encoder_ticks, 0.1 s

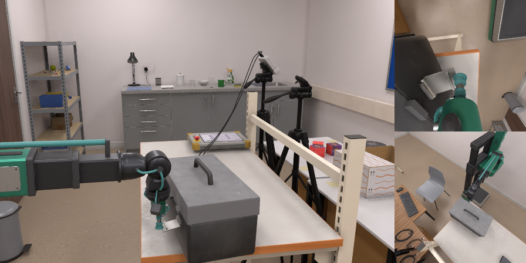R joints 82 87 80 80 0 -87 -89, 138 -633 77, 0 0 -100, -13 99 0, 40. Torso joints 703. Camera -776 -599 594, 96 -15 -25, -16 -99 0
2982,3038,80,80,2049,1060,1032,40,703

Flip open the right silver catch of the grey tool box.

2975,3063,79,79,2049,1035,1038,40,703
